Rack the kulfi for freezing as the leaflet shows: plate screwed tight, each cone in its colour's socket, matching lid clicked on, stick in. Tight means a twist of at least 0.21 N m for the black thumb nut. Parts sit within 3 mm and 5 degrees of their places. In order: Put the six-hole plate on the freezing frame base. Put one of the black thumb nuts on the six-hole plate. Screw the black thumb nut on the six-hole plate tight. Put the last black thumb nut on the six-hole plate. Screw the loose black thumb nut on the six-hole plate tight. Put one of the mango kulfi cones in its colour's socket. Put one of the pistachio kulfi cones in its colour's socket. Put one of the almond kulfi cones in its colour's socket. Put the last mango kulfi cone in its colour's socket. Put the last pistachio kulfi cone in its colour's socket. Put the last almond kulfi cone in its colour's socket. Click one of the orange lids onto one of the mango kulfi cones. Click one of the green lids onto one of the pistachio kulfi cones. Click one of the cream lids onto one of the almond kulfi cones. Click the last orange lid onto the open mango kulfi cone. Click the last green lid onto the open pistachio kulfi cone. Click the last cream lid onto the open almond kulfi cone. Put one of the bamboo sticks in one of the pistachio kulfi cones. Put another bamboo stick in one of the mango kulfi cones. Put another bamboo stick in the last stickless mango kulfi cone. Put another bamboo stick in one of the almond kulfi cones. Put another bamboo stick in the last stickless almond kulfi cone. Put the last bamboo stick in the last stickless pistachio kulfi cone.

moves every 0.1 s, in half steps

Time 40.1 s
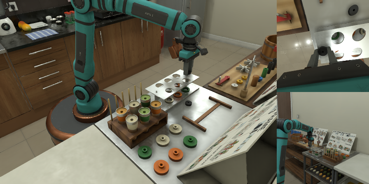C535 R553628470500600500426500433029

R497498500500624500500
R497498501500634500500
R497498501500638500500
R498498500500638500500
R496498500500638500500
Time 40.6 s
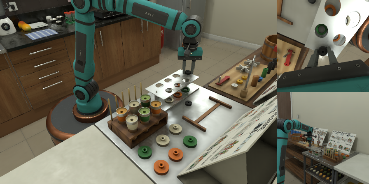C535 R553628470500600500403500524029

R496498501500638498500
R496498500499638498500
R496498501499638498500
R496498502500638500500
R495498502500638500500
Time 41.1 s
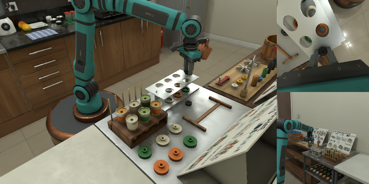C535 R554628470500600500471500596029

R496498501500638500500
R496498502500638500500
R494498503500638500500
R494498502500638500500
R495498503500638500500
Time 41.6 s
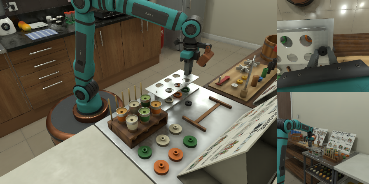C535 R553628470500600500568500573029

R494498503500638500500
R495498504500638500500
R497498503500638500500
R497498504502638498500
R496498504502638498500
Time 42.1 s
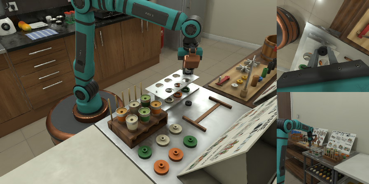C535 R553628469500600500598500478029

R497498503502638500500
R497498503500638500500
R498498504500638500500
R497498503500632500500
R498496503501618498500
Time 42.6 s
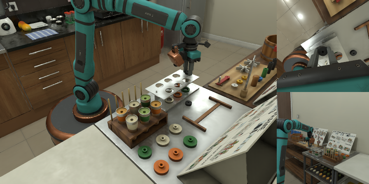C535 R553628470500600500532500405029

R497496501501594498500
R498496502500556500500
R498496502502526500500
hold
hold
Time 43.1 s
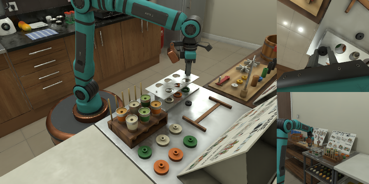C535 R553628470500600500489500401029

hold
R498496502500500500514
hold
hold
hold
R498498500502490500500
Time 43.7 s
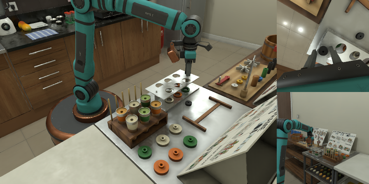C535 R553628470500600499489499401043

R498498500502464500500
R498498500500432500500
R498498500500400500500
R498498500500378500500
R498498500500368500500
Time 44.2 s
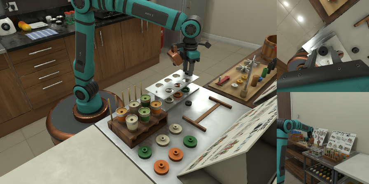C535 R553628470500600500541500409043

R498498499500364500500
R499498502498362499500
R499496501499362499500
R498496501499362498500
R498496501500362500500
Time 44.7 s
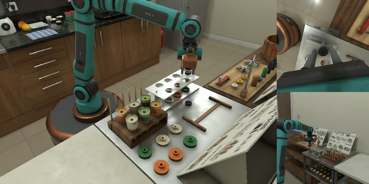C535 R553628470500600500599500488043

R498498500500362500500
R498498500500362500500
R498498499500362500500
R497498501500362500500
R497498500500362500500
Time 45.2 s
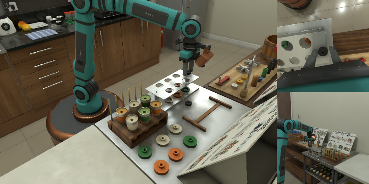C535 R553628470500600500560500580043

R497498500500364500500
R497496499500364500500
R498496500500362500500
R498496500500362500500
R498498500500362500500
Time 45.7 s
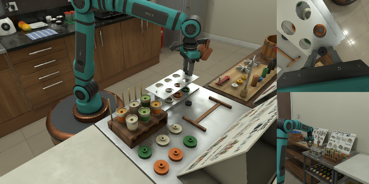C535 R553628470500600499462500593043

R498498499500362500500
R497498501502362501500
R497498500501362501500
R498498501500362500500
R498498501500362500500
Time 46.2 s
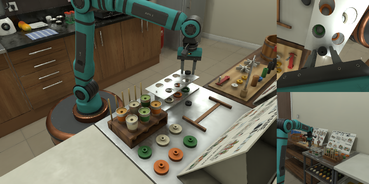C535 R553628470500600500401500514043

R498496500500362500500
R498498500500366500500
R498498499500380500500
R497498501500400500500
R499498502499436502500
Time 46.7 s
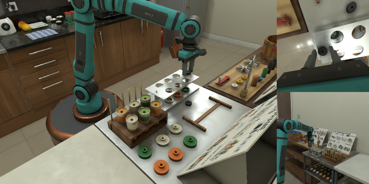C535 R553628470501600500431501428043

R499498501499470501460
R500498500500492500460
R497496500500498500467
hold
hold
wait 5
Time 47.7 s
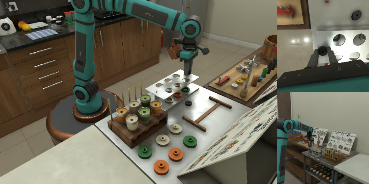C535 R553628470500600500441500419029

R499496498500518500500
R499496498500538500500
R499496498500560500500
R499496498500574500500
R499496499501582499500
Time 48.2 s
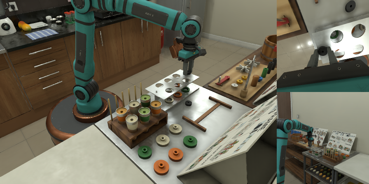C535 R553628470500600500420500440029

R498496499501586498500
R498496499501586498500
R498496499500588500500
R496496499500588500500
R496496499500588498500
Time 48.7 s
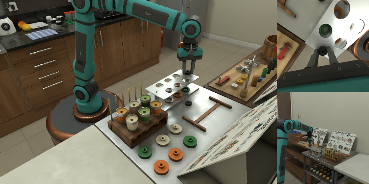C535 R553628470500600500400500500029

R496496498500586498500
R496496499500586498500
R496496499500586500500
R495496498500588500500
R495496498500588500500
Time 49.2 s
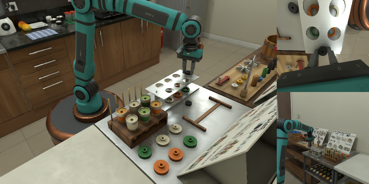C535 R554628470500600500420500560029

R494496499500588500500
R494496500500588500500
R494496498500588500500
R494496499500586500500
R494496499500586500500
